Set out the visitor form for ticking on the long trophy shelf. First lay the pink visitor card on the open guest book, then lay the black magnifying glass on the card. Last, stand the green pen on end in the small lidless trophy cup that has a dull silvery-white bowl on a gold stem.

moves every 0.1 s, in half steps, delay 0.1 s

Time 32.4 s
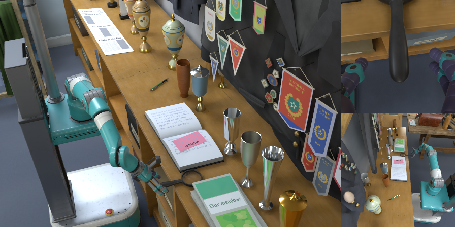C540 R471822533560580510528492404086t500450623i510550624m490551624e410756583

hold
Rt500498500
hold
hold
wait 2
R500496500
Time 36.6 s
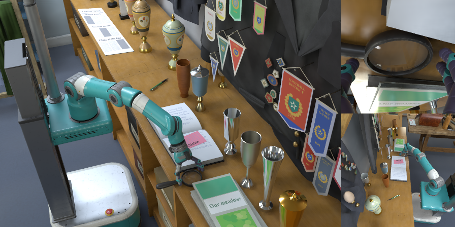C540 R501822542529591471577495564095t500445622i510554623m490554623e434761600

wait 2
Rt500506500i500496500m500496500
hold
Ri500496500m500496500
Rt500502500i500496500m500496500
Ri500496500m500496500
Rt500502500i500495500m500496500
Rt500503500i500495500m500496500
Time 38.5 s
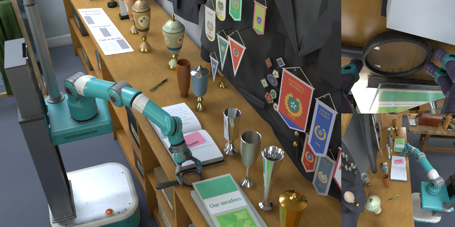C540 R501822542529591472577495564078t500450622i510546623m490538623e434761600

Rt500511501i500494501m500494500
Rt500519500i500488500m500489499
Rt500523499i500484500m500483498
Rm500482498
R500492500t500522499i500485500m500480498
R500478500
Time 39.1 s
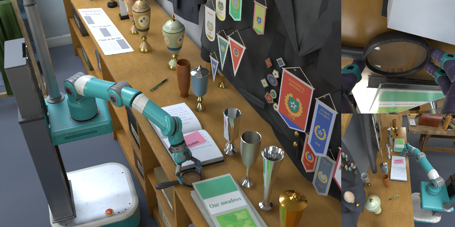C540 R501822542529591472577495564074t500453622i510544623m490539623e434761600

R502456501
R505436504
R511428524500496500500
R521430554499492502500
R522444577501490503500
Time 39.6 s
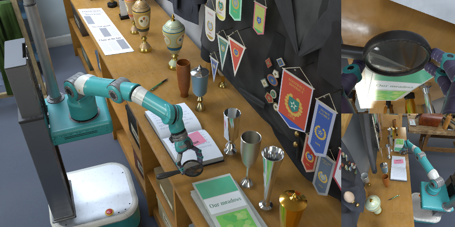C540 R503808546530591472576495565074t500453622i510543623m490539623e434757601

R519466588501488503500
R512482590502488501500
R504488593504488502500
R497492594504488502500
R494496597502488501500
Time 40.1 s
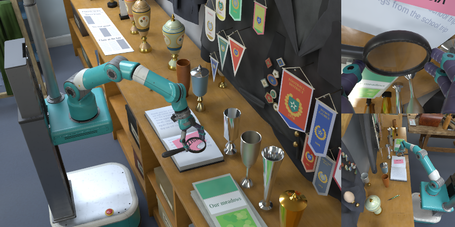C540 R506800570531592476568496573074t500453622i510543623m490539623e433740614

R494506593501488498500
R496522581499486497500
R498538556498488499500
R499548523
R500544504
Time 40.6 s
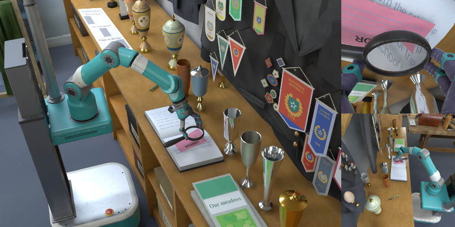C540 R505806590535591479560496580074t500453622i510543623m490539623e429730625

R500532500500500500500
R500518500
R498508499
hold
hold
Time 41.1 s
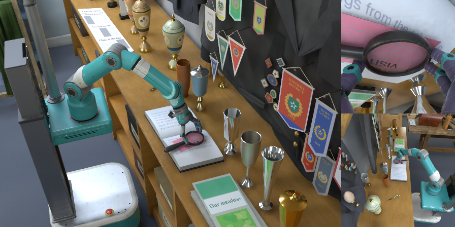C540 R505812590535591479560496580074t500453622i510543623m490539623e431732625

R500500500
hold
Rt500518500i500487500m500483499
Rt500510502i500495502m500492502
Rt500497503i500505502m500508503
Rt500486501i500516500m500520500
hold
Ri500509499m500513498
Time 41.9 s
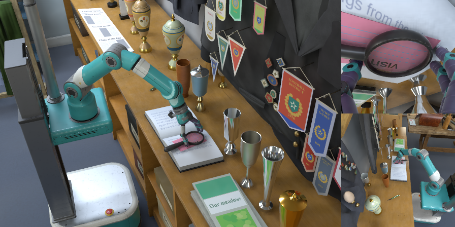C540 R505812590535591479560496580094t500445624i510554625m490551626e431732625

Rt500494498i500506498m500508498
Rt500495498i500504499
Rt500497499
R500482500t500508500i500492500m500492500
R499450502t500512500i500488500m500488500
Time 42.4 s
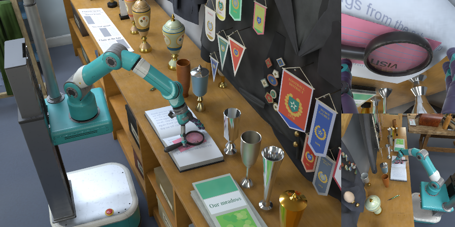C540 R505812590535591479560496580106t500436622i510562623m490562623e431732625

R495432522509504499500t500511500i500489500m500489500
R485436557523508497500t500509499i500490499m500490499
R475456585533512494500t500507500i500489497m500489497
R467478599540518493500t500506500i500489494m500489493
R460496600541520496500t500506498i500487487m500487487
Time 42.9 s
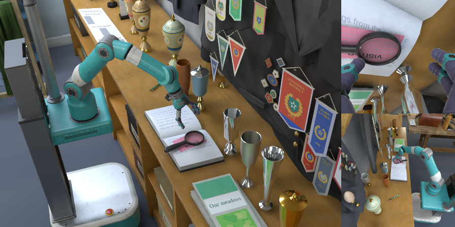C540 R501797607538592495566476571072t500454623i510540621m490540621e421722630

R456506599542522498500t500507495i500488489m500489489
R454508598542526498500t500508492i500489492m500490493
R454508598540528497500t500509489i500490497m500490497
R454508600539526499500t500511490i500494499m500494499
R454506600537526500500i500495500m500494500
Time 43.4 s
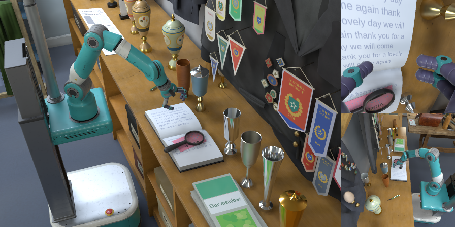C540 R490799631542589517578455544044t500466613i510525609m490524610e412715636

R454504600534528501500t500506497i500496500m500496500
R454504600534528501500t500505500
R456504601532526502500t500506500i500498500
R456506601528526505500t500506499i500499499m500499499
R455508602528528510500t500508498i500497498m500497498
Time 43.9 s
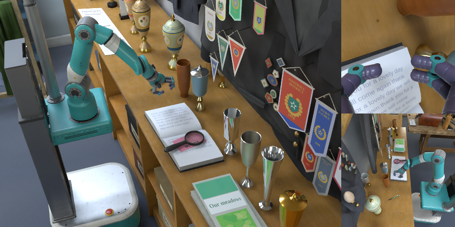C540 R477800662548581532585448504029t500477608i510520609m490520609e400710645

R457510603529528514500t500500499i500499500m500499500
R461512603529528519500t500502499i500496499m500496499
R467512605528526521500t500500501i500501501m500501501
R468516602527524522500
R467522595526520522500t500500501
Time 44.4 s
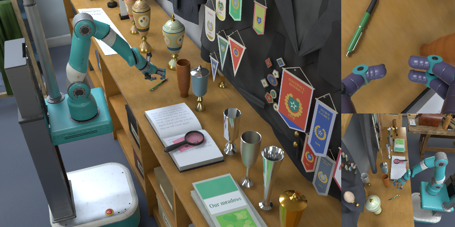C540 R467803690544580540589466470024t500480608i510518609m490518609e399710652

R472528577519516517500
R479534550512512512500
R488532523508508508500
R495526507
R500518500500502500500
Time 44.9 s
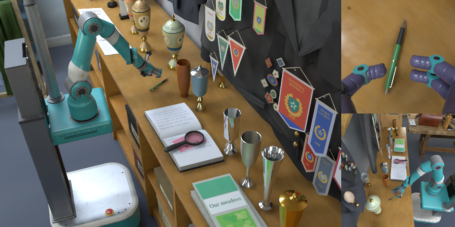C540 R462810702541580544588478458025t500480608i510519609m490519609e403712658

hold
hold
hold
R494522493
R489542489
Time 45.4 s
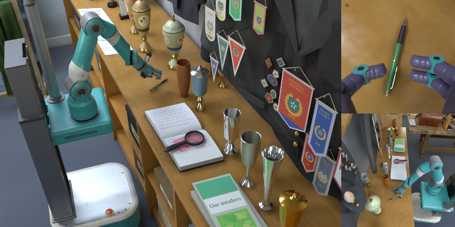C540 R462812702542580544588477458025t500480608i510519609m490519609e405713659

R493548491
R497546492
R498536495
R499524497
R500512500
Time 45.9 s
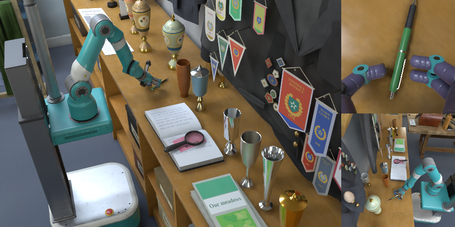C540 R461824700542580544588477458025t500480608i510519609m490519609e414718663

R500504500
hold
hold
Rt500505500i500496500m500496500
R500502500i500495500m500495500
R500504500t500505500i500495500m500495500
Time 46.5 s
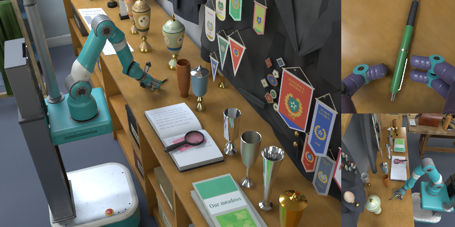C540 R461825700542580544588477458021t500482608i510518609m490517609e415719664

Ri500495500m500495500
R500502500t500502500i500495500m500495500
R500502500t500502500i500495500m500495500
Rt500503500i500495500m500495500
Rt500504500i500495500m500495500
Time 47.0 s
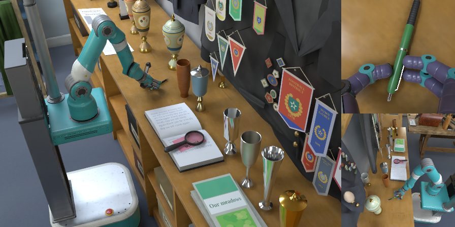C540 R461825699542580544588477458009t500487608i510510609m490511609e415719664

Rt500504500i500495500m500495500
R499502502t500499500i500495500m500500499
Rt500502498i500499499m500497498
Rt500505496i500498497m500494497
Rt500509494i500496496m500492496
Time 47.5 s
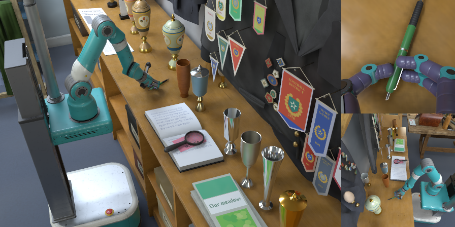C540 R461825700542580544588477458004t500489608i510505609m490509609e415719664

Ri500495496m500491496
Rt500507496i500497499m500492497
Rt500504498i500500501
Rt500503500m500493498
Rt500504499i500500501m500492497
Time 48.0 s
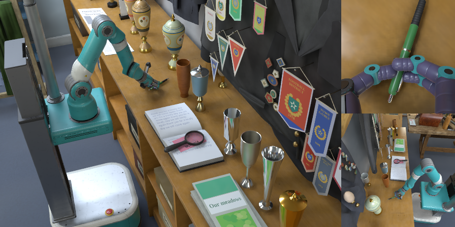C540 R461825700542580544588477458000t500492606i510501606m490509609e415719664

R500500500t500505497i500498499m500491496
R502492501t500507496
R502480501t500505497i500499500
R500466500t500502499i500502501m500494497
R499458502500498500500t500501499
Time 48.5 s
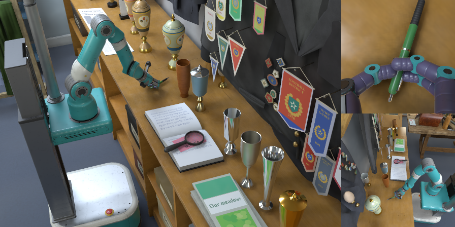C540 R461823700542580544588477458000t500492607i510500606m490508609e414718663

R497458507502494501500i500502501
R494462515502488501500t500503499i500500501
R494462515499482497500m500494497
R496462509494476493500
R498462504489472489500t500505498i500499499m500493496
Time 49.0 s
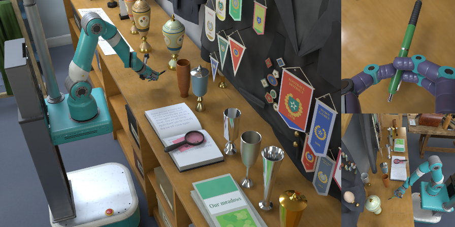C540 R459811702538579548591476468000t500491608i510502607m490508610e403712658

R501466498484468482500t500505497i500498499m500492496
R504468495479464478500t500506497
R506468492478460475500t500503499i500500501m500493497
R511468489476460475500
R514470488474460474500t500503498i500501500m500493496
